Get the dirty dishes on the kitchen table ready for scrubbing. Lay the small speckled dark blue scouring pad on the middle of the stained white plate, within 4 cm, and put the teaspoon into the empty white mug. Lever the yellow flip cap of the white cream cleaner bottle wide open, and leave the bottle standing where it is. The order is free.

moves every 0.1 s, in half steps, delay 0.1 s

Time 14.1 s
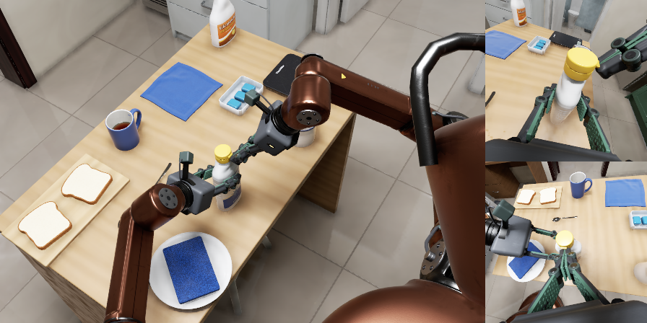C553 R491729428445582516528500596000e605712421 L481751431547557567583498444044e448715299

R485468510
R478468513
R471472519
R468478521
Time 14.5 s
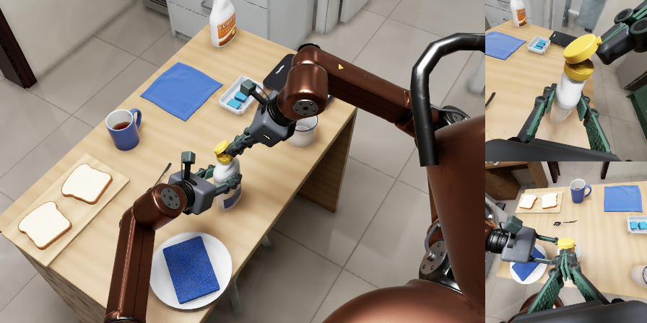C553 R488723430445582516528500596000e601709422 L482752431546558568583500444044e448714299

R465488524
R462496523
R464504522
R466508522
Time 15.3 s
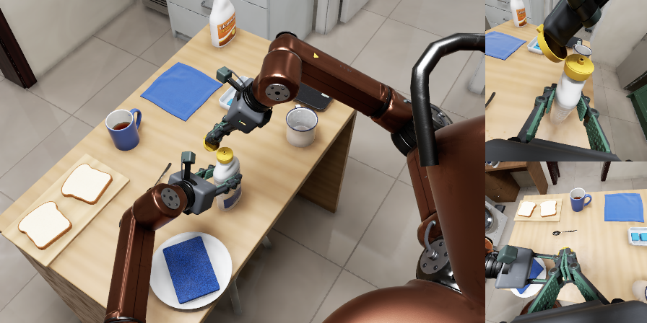C553 R476722438445582516528500596000e589708425 L482752431546558568583500444044e448714299

R498500501
hold
hold
R504472498500500500507e495494503 L502500499501500502514
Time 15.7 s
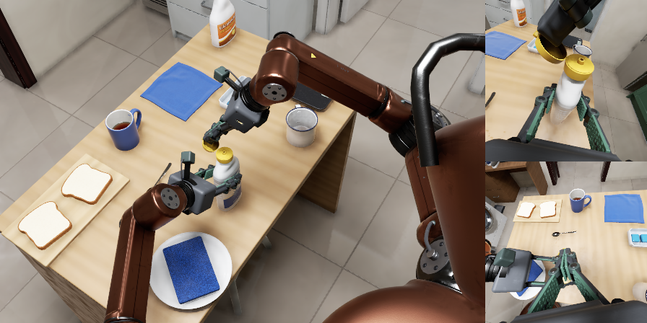C553 R476722438445582516528500596000e589709425 L482752431546558568583499444044e448714299

R505448502498502501508 L502500499501500502528
R494438514495510498500 L499498498
R477456534490520494500 L497498499502500499532
R456482556484530490500 L497498499
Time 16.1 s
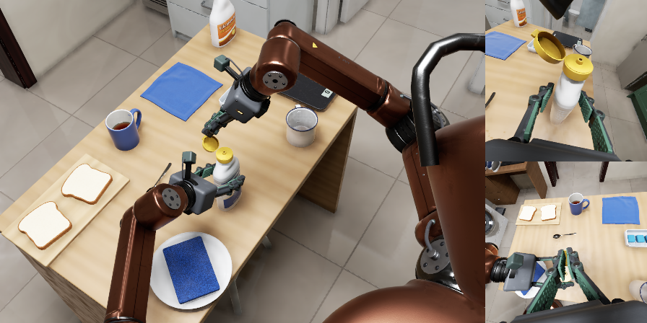C553 R475714440446582516531502595006e586706426 L482751431545558568583500444065e448714299

R445502568481536489500 L496498497500500500520
R442510572479540490500 L488482481500500500500
R442512572482542491500 L477464462500500500510
R442516567482542491500 L459446440
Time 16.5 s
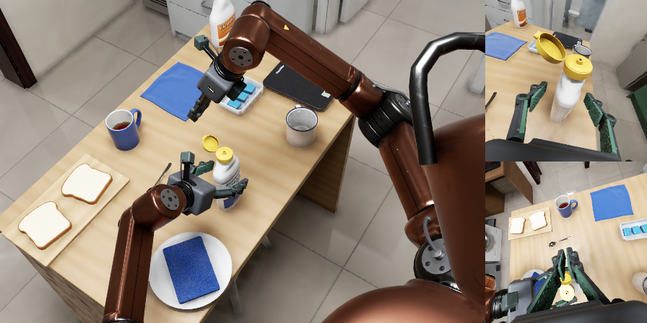C553 R466714452455588516551510586006e571701427 L481750430546557568583500444090e447714298

R443522560484544490500 L451436424500500500507
R448530548487544491500 L446434411
R453536539489546492505 L450440400
R457542526490546494500 L452450390
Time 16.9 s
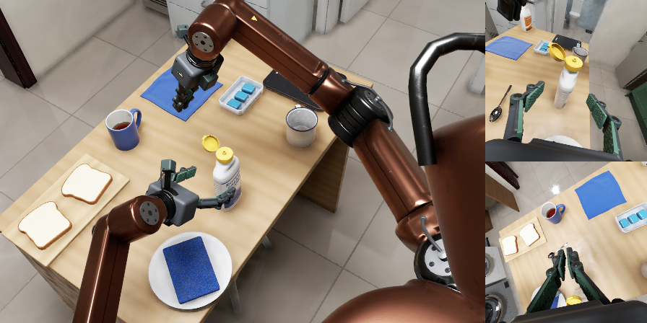C553 R456719462465592517572515568006e555696425 L472739416545557569584501445100e435710287

R460548518493546495508 L454460386
R464554505496546496500e449514479 L458468389
R469560496498546496504 L462474398
R473564487498548496500 L472478418
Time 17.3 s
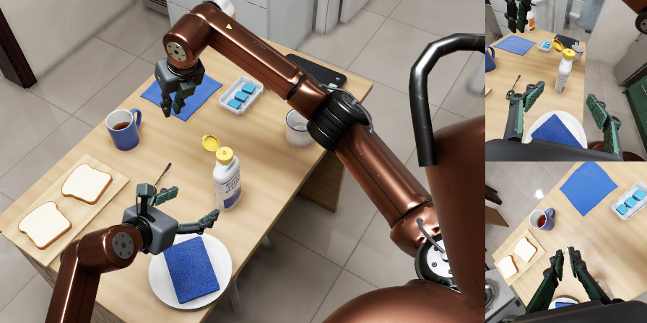C553 R449727465474594520588515545016e543695422 L464733397544557569584501445100e424707268

R478568482498548496505 L479484441
R478570478498546496500 L490492467
R478570478498546496505
R477570476499546494500
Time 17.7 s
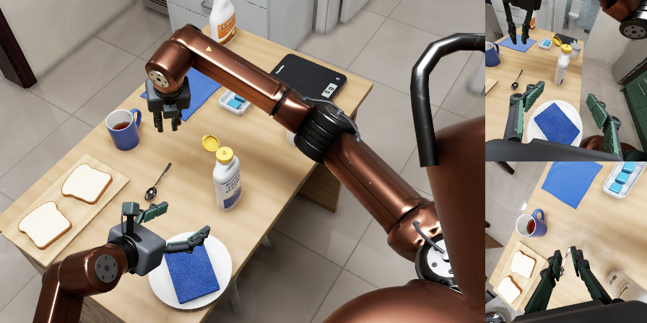C553 R445739462483595525598513517024e537699418 L461730387545557568583501445100e420706257

R477570476499546494504
R476568474497546495500
R478568475498546496504e450502467
R479564477498544496500e449498465
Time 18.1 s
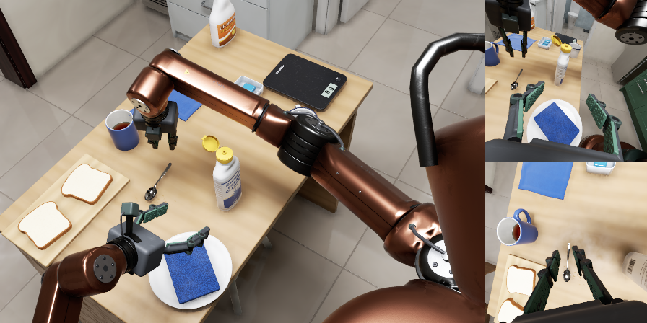C553 R441752457494596527599510489032e528701412 L461730387545557568583500444100e420706257

R480560479500540496500e448492463
R483548484499532498500e454492467
R487534488499524498500
R495516494500514500500
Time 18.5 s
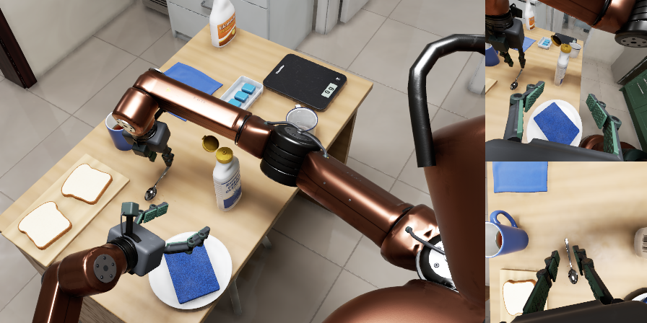C553 R437762454502596526594507466035e518700406 L461730387546557568583500444100e420707257

R498506496
hold
hold
hold
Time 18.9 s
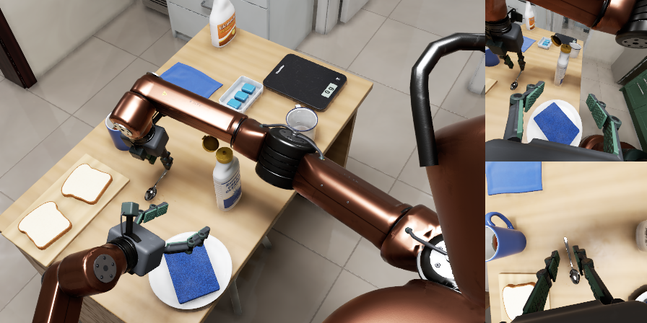C553 R437764453504596526592507461035e516699404 L461730387546557568583500444100e420706257

hold
hold
R502522504500500500493
R502544508500500500488
R502558508
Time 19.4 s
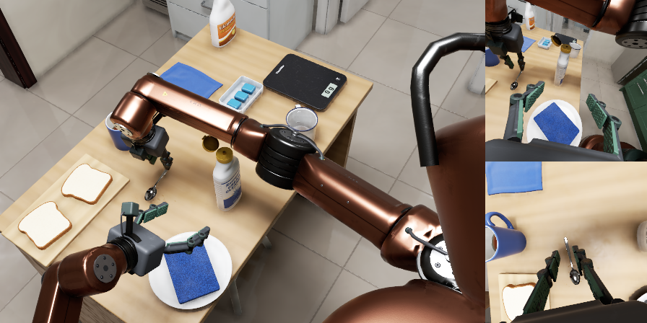C553 R437766454504596526592507462030e516700404 L461730387545557568583500444100e420706257

R501550506500500500495
R501538502
R501528502
R500518500
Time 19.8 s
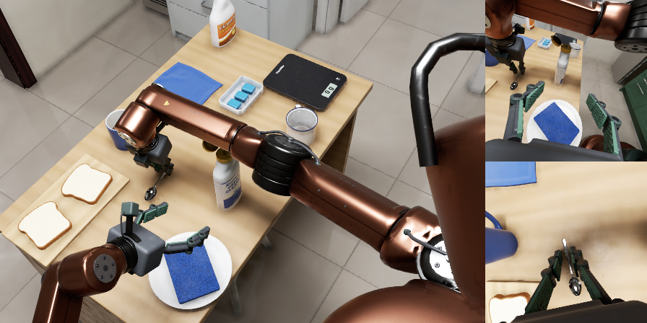C553 R437774455504596526592507462021e514702401 L461730387545557568583500444100e420706257

hold
hold
R500502500500500500479
hold
hold
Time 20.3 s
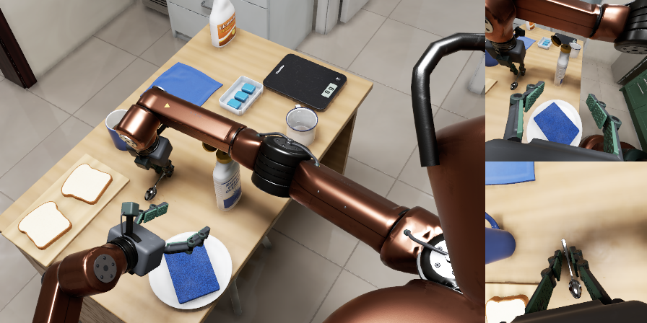C553 R437776455504596526592507462021e513702401 L461730387545557568583500444100e420706257

hold
hold
hold
hold
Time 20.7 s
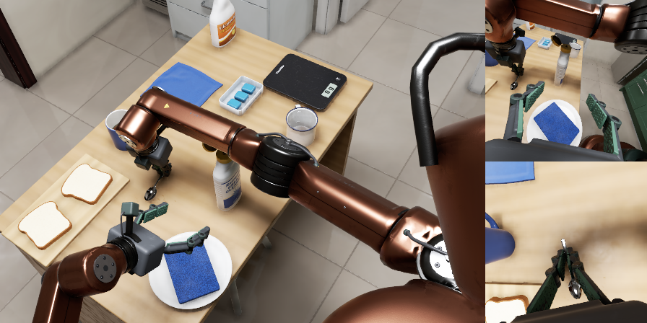C553 R437776455504596526592507462007e513702400 L461730387546557568583500444100e420706257

hold
hold
hold
hold
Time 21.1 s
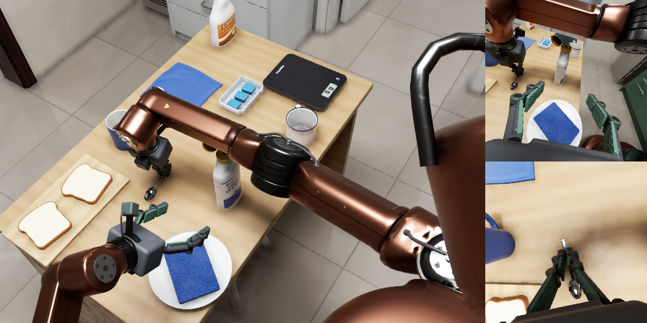C553 R437776455504596526592507462006e513702400 L461730387546557568583500444100e420706257

hold
R500472500501500502500
R500440500502496504500
R502404504505488506500
R509388509507478510500
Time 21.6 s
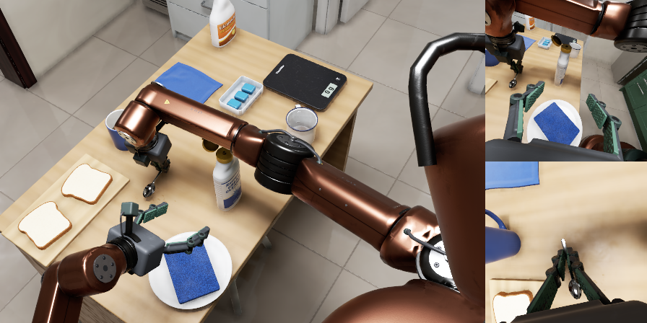C553 R437770455502596528592509463006e515702402 L461730387546557568583500444100e420706257

R524390530511472513500
R541402555512470514500
R557420579510470515500
R564430591510470515500
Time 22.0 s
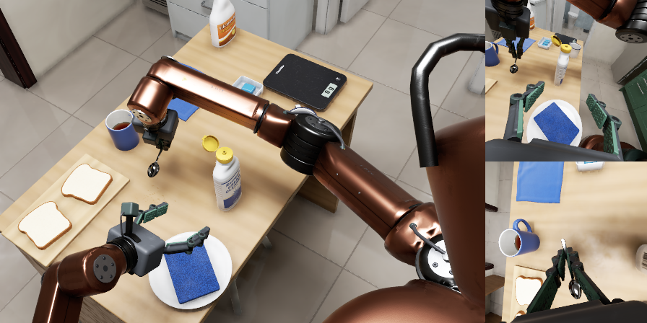C553 R441752461490594534596518480006e529701413 L461730387546557568583500444100e420706257

R570436595513470516500
R574440593514470515500
R577442587517468516500
R580448579518466518500
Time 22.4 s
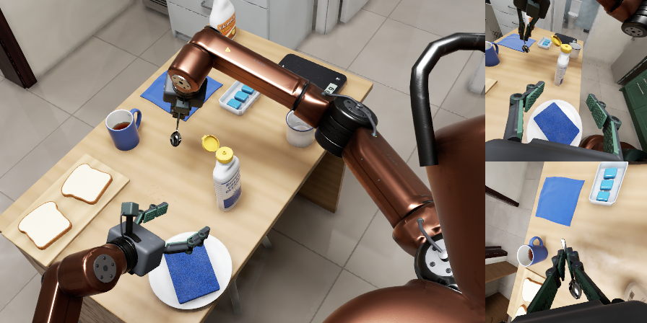C553 R453741478475589537596528499006e548700422 L461730387546557568583500444100e420707257

R581458562522464518500
R581466549524466517500
R578476530526466516500
R576484518526468516500
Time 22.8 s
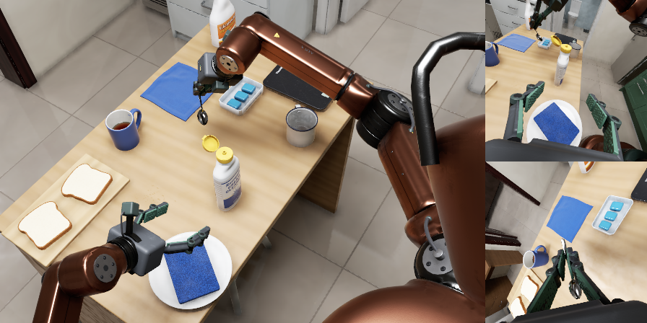C553 R468733489457580542590536524006e570700427 L461730387546557568583500444100e420707257

R574492505527468518500
R574494496529468517500e635518479
R572496493529468517500e629518471
R572498491528468515500
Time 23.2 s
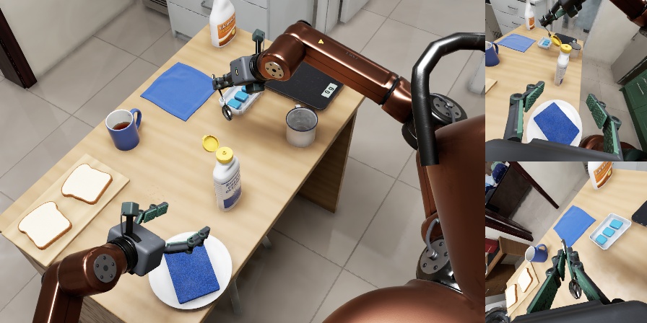C553 R481732490441568544580538547006e594703425 L461730387546557568583500444100e420707257

R572498493528468515500
R572498493529468517500
R573498495529468517500
R572498495529468517500
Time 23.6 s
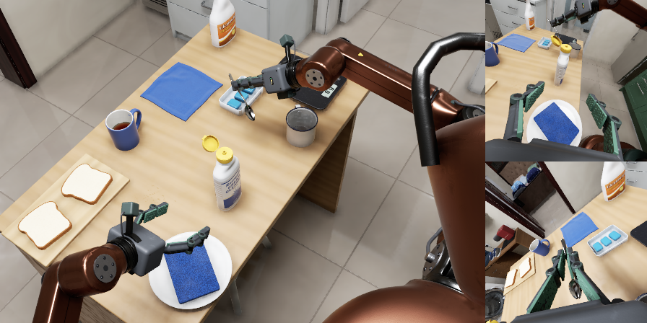C553 R493731488427554542565535568006e615706419 L461730387546557568583500444100e420706257

R572498497530470516500
R573500495530470516500
R575500494529470517500
R575502494530468519500
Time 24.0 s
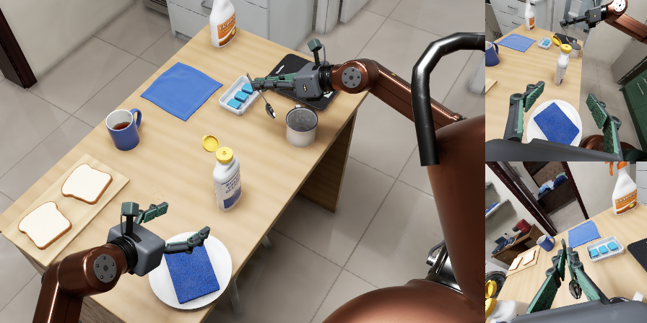C553 R506731488415539535547526584006e626719409 L461730387546557568583500444100e420707257

R572502493530468519500
R571502494529468517500
R567500491528470515500
R561500492525472514500
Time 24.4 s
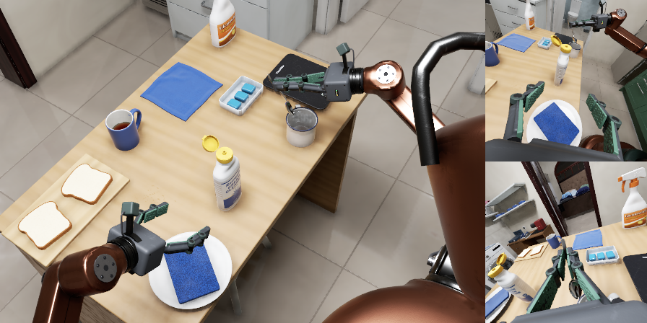C553 R520730487406525524528514595006e626735400 L461730387546557568583500444100e420706257

R547502492520476512500
R532500493513482509500
R517500494507490505500
hold
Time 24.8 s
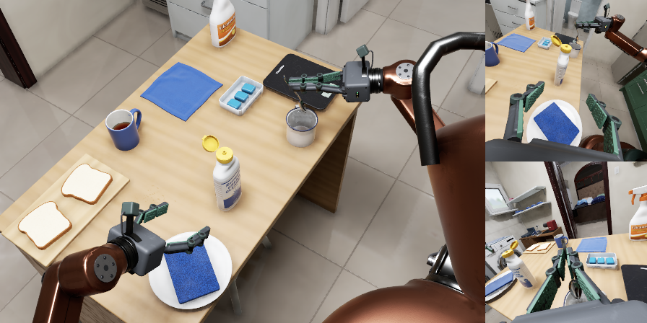C553 R529730486402516514515503599006e624740397 L461730387545557568583500444100e420706257

hold
hold
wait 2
R500522500
R502544499
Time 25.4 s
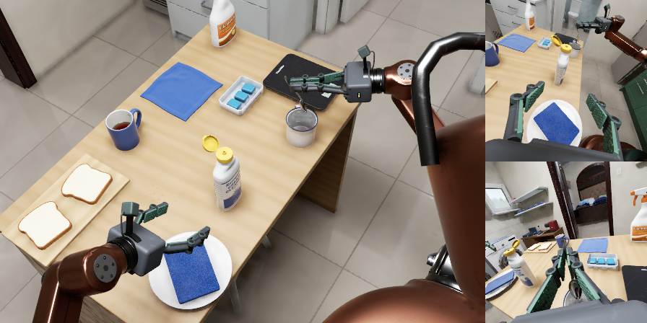C553 R529731486402515513514503599006e623741397 L461730387545557568583500444100e420706257

R506568499
R510576497
R512578496
R512576496
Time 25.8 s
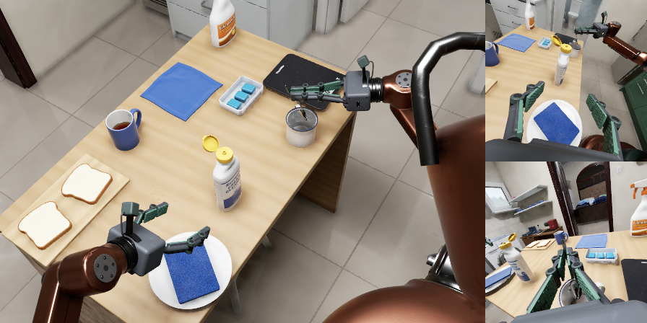C553 R530740486402515513514503599006e621745395 L461730387545557568583500444100e420706257

R510564497
R510554497e486520489
R507540496
R505530497499500498514
